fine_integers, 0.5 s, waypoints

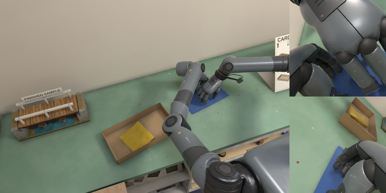R 559 -92 34, 0 -1 -100, -10 100 -1, 43, tips 17 17 124, 26 77 124, 6 77 125, -15 76 121. L 646 -84 32, 0 0 -100, -10 99 0, 43, tips 16 -17 123, 26 -77 124, 6 -77 125, -15 -77 121. Camera -50 464 1027, 60 -19 -77, -38 -92 -7
55948,-9232,3354,1564,-31356,86,4297,1702,1721,12362,2626,7664,12435,560,7670,12472,-1522,7639,12091,64555,-8376,3243,1590,-31342,-27,4313,1645,-1715,12333,2626,-7668,12439,560,-7689,12461,-1525,-7678,12141

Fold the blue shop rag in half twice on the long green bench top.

55942,-9135,1531,1559,-31363,83,4277,1714,1728,12364,2671,7640,12434,560,7663,12476,-1532,7644,12088,64835,-8353,1464,1612,-31422,-18,4332,1657,-1724,12335,2581,-7652,12436,560,-7681,12464,-1526,-7683,12137
